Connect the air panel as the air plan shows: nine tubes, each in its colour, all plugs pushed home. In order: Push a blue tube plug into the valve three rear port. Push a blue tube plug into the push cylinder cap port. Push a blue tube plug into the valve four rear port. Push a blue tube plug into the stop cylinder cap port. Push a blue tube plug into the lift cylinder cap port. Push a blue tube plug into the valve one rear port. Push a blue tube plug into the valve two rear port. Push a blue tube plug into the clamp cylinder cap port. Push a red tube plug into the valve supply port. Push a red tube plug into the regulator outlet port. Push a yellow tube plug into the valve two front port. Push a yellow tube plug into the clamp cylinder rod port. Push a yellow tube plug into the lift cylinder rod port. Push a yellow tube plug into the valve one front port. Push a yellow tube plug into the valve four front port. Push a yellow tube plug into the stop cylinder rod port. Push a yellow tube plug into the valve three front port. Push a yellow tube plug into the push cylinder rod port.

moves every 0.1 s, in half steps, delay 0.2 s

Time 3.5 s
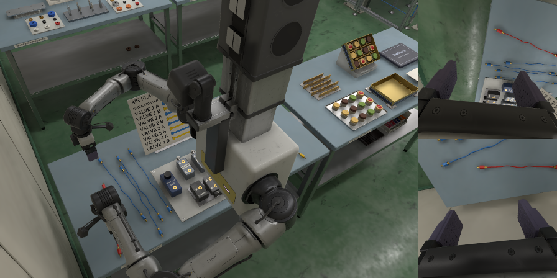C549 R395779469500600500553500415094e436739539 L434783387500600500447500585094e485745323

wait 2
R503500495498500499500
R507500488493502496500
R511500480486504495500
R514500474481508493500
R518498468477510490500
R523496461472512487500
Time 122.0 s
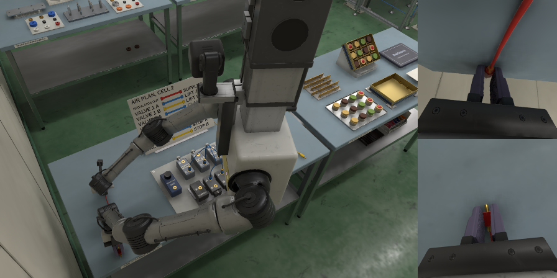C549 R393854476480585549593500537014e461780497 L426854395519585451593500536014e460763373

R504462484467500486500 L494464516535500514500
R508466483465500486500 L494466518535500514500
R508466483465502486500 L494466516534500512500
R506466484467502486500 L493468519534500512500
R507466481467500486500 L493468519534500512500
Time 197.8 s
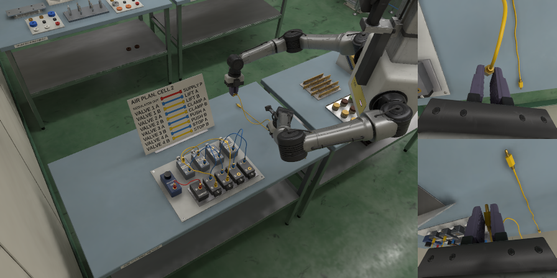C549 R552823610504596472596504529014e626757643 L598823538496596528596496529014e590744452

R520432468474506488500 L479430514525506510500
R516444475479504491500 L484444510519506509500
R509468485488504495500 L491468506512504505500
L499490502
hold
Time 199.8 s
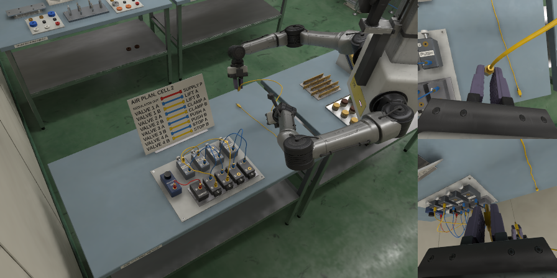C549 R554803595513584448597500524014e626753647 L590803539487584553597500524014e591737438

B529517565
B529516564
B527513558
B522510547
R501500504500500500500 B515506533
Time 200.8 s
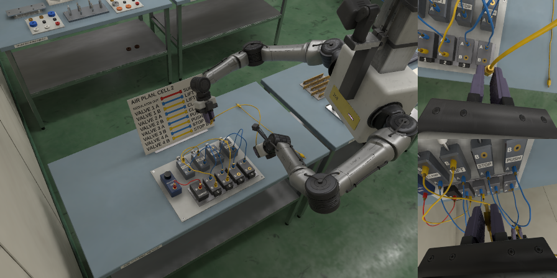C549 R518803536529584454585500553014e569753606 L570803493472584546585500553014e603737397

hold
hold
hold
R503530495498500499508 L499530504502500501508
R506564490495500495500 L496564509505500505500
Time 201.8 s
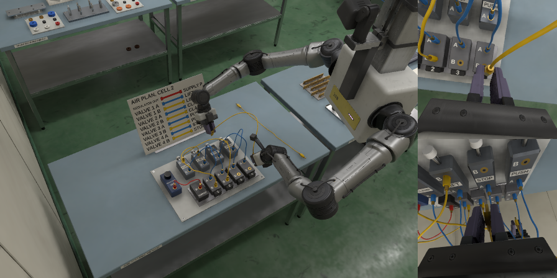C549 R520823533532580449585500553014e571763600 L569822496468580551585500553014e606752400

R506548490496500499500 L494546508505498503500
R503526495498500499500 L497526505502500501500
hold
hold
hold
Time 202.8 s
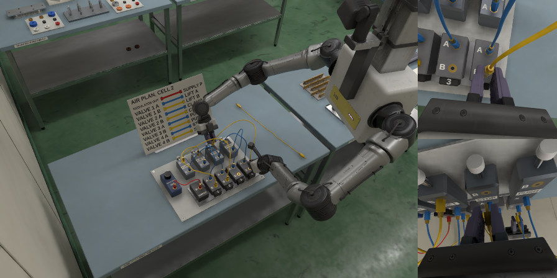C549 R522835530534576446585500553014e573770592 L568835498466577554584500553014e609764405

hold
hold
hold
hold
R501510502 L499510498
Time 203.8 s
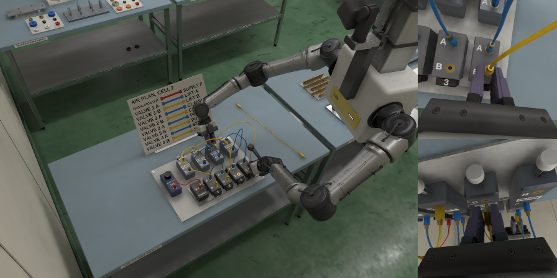C549 R522839531535576445584500553014e573772590 L568839498466577554585500553014e610765405

R498506501502500501500 L501508498
R497504505505500503500 L502502493497500497500
R496502507513500509500e495486514 L504502491488500493500
R496500507520502513500 L504502493480500489500
R496498507523502515500 L503500495476500486500
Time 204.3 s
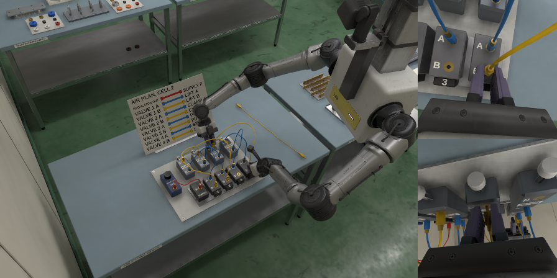C549 R522841531533578448584500554015e573772589 L568840498467578553585500553015e610766406

R497498505524500514500 L503498495473500484500
R497498505524500514500 L503498495475500484500
R497498503525500516500 L503498495475500484500
R499496502525500516500 L503498495473500484500
R499496502523500515500 L501496498476500486500e470470541
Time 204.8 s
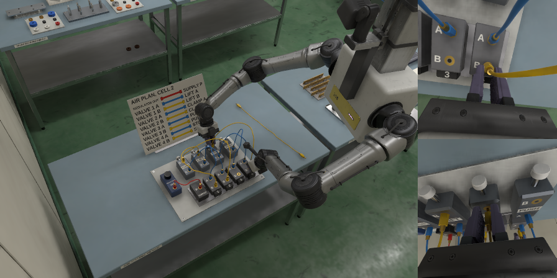C549 R521841533519593469585500553015e571767594 L569840496480593532585500553015e599755415

R499498502515500509500 L500498500485500491500
hold
hold
hold
L500500500
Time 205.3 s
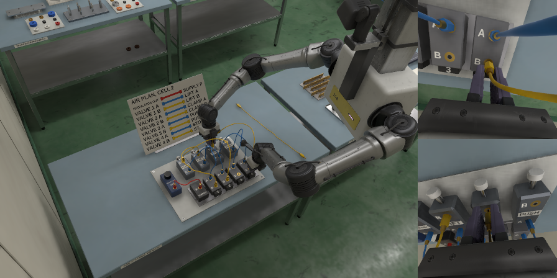C549 R520840533513597480585500553014e570765594 L569840496487597521585500553014e595751420

R502502499
R504502499
hold
hold
hold
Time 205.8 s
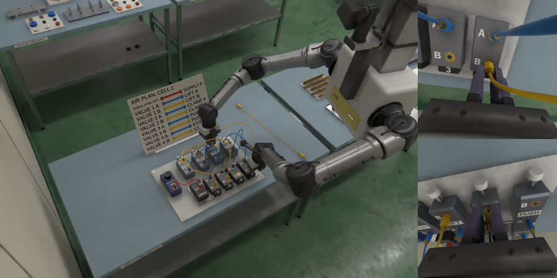C549 R521840533513597479585500553014e570765595 L569840496487597521585500553014e595751420

hold
R502490499
R502478499502500501500
R500472500510500506500e491476506
R500476500515500509500
R499486498510500506500
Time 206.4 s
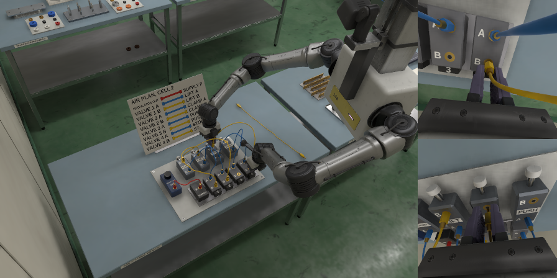C549 R521838533512597480585500553014e570764596 L569840496486597521585500553014e595751420

R499496498
hold
hold
hold
hold
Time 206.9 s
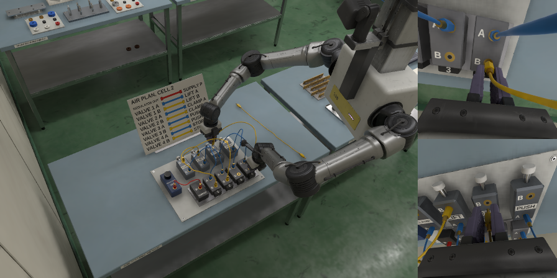C549 R521834533508599487585500553014e569761596 L569839496486597521585500553014e595751420

R500510500498500499500
R498518501496500499500
R500520500498500499500
R500516500
R500514500
R500512500
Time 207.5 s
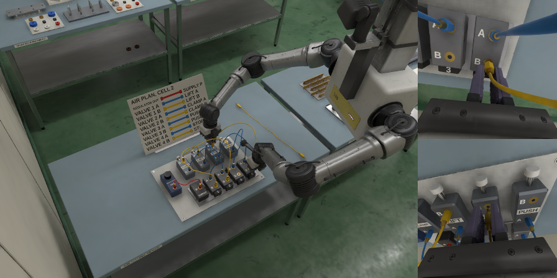C549 R521838533509598485585500553014e569762595 L569839496486597521585500553014e595751420

R500508500
R500506500
hold
hold
R500502500501500502490 L500502500499500498490
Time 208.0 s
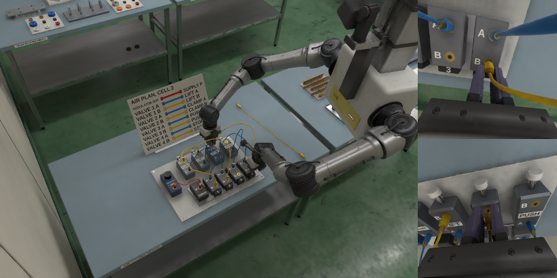C549 R521840533510598485585500553014e569764594 L569839496487597521585500553014e595751420

R500502500502500501500 L500502500498500499500
L500502500498500501500
R500504500 L500504500
R500506500
R500508500 L500506500
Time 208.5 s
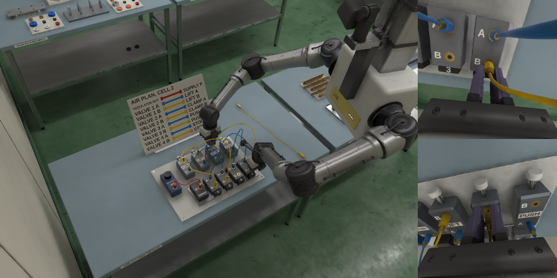C549 R521840533509599486585500553014e569764594 L569840496487597520585500553014e595751421

R500508500505500503500 L500508500495500497500
R500508500505500505500 L500510500493500496500
R500512500498500499500 L500512500502500501500
R501514502490500494500 L501514498510500508500
R500516500498500501500 L501516498501500502500
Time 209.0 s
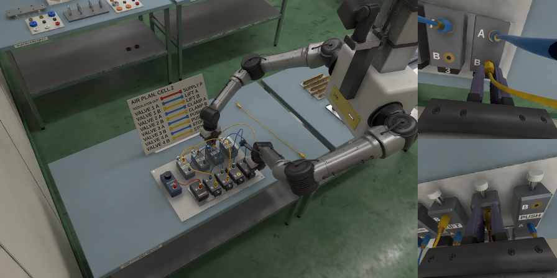C549 R521841533508599487584500554014e569764593 L569840496488598518585500553014e594751422

R502516499510500508500 L501516498490500492500
R502518499505500505500 L501518498495500497500
R501514502493502498500 L501520498505498505500
R501514502495502497500 L503518495502498501500
R502512499504500501500 L503516495495500497500
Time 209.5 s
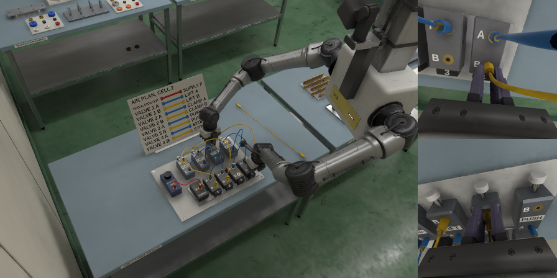C549 R521842533510598485584500554014e569765592 L569841497486597521585500553014e595752421

R502512499505500505500
hold
hold
R502504499 L503508495
R502498499 L503502495
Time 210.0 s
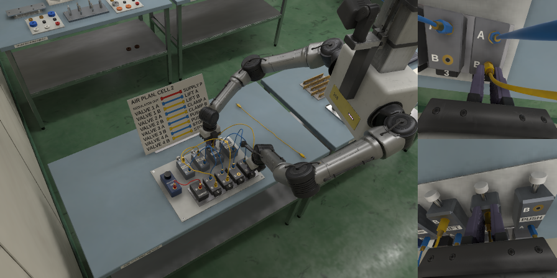C549 R521842533510598485584500554014e570765593 L569842497486597522585500553014e596753421

R502496499
R500496500 L501502498
hold
L501502498498500499500
hold
hold
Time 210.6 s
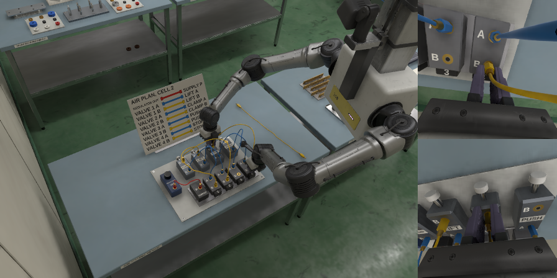C549 R521842533509599486585500553014e570765593 L569841496486597521585500553014e596753421

L501502498505500503500
L501502498508500506500e507504486
L501504498505500505500
hold
R500496500499500498500 L500506500
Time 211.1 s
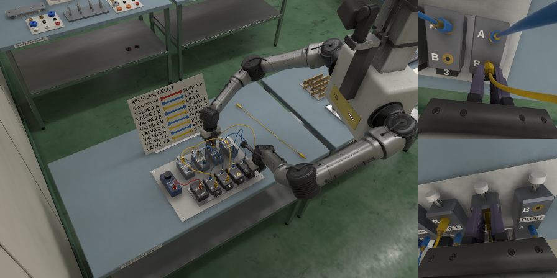C549 R521842533509599486585500553014e570765593 L569842496484596524585501553014e596753419

L500508500
L500508500493500496500
L498510501490500494500
L499514498502500501500
L501516498515500509500
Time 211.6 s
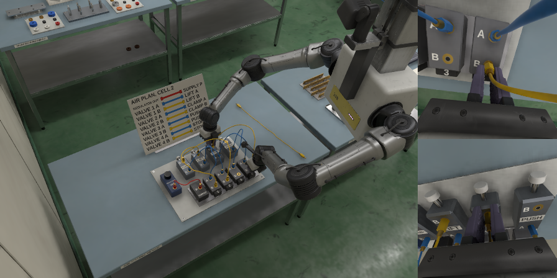C549 R521842533509599486585500553014e570765593 L569842496484596523585501553014e596753420

L501516498502498501500e501506502
L500516500485498490500
L500512500493500496500
L501514498510500508500
L501512498505500505500
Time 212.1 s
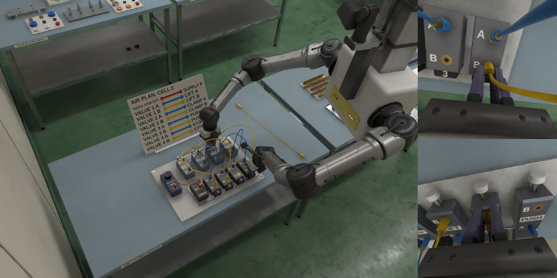C549 R521842533509599486585500553014e570765593 L569843496485596523585500553014e595753421

L501510498495500497500
L501510498493500496500
hold
hold
L501504498
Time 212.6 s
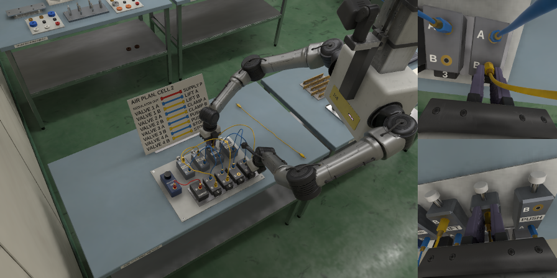C549 R521842533509599486585500553014e570765593 L569843496483595526585500553014e596754419

L501498498
L501496498
hold
hold
R500502500 L499502498
R500506500 L499506498
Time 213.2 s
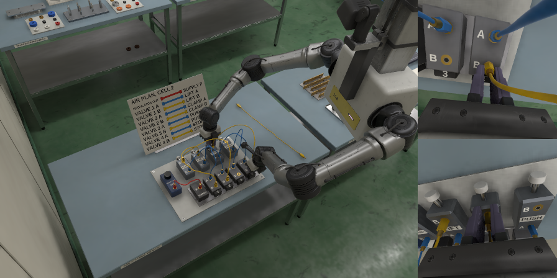C549 R521842533509599486585500553014e570765593 L569843496484595525585501553014e596754419

hold
hold
R502504499 L499504498
R502502499501500502510e496494501 L499502498498500501510
R500500500 L499500498
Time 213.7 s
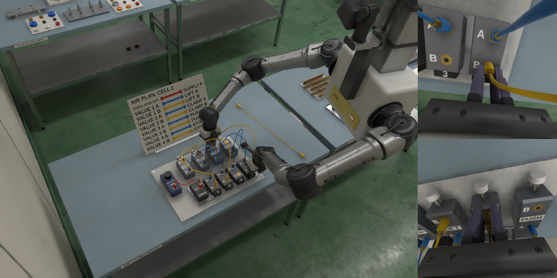C549 R521842533510598485584499554014e570765593 L569843496484595525585500553014e596754419

hold
hold
hold
hold
R501496502 L502496499
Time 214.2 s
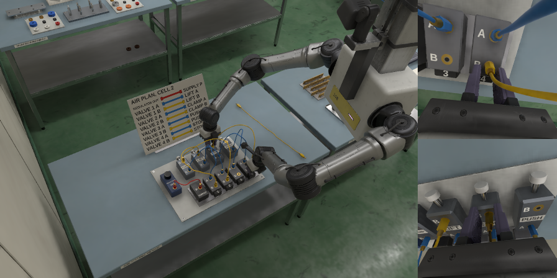C549 R521842533509599486584500554024e569764593 L569843496483596524585501553024e596754419

R496478509 L506478492499500498500
R488454518 L510454483
R485432521502500499500 L511432480497500497500e494444470
R489420520504500501514 L512420482493500496514e489432480
R491412515505500503500 L508412490490500492500
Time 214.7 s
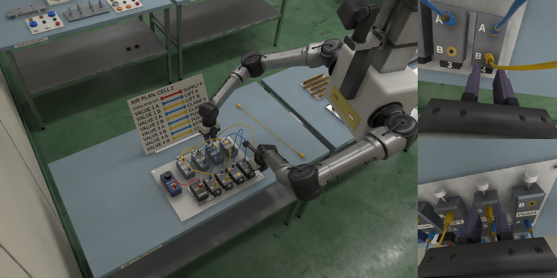C549 R519835535509599486584500554024e569762596 L571836494484596524585500553024e596750416

R494412510505500503500 L503412495487500491500
R497414503505500503500 L499414498485500491500
R498424501505500503500 L499420502487500491500
R500436500505500503500 L499432504489500490500e488440518
R502448499505500503500e497484505 L499446504490500492500e491452519
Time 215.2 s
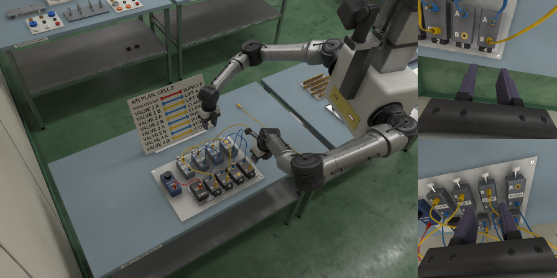C549 R517811538506599490584500554038e567751603 L572812491491599513585501553038e593731414

R500472500e497482505 L499470502493500496500
R502494499
hold
hold
B498499496
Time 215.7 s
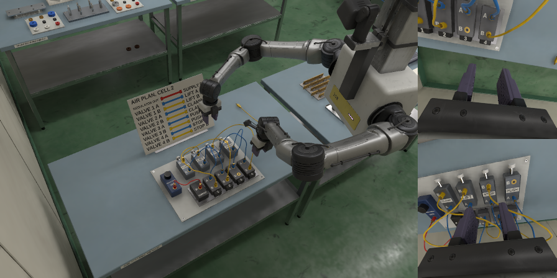C549 R518803538504600493585500553038e566745605 L572803492495600507585500553038e591722417

B492497484
L501500504 B484496467
B477493452
B473490441
B471488435
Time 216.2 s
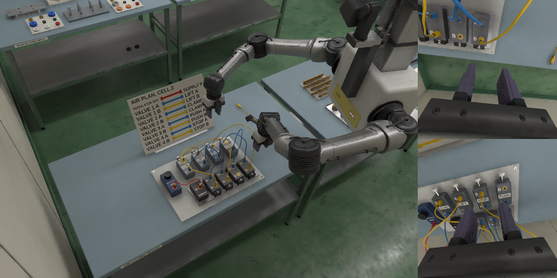C549 R524803551504600493588500547038e574745611 L575803501496600508588500547038e590722423

B471487435
B474486440
B479487450
B485491464
B493495481
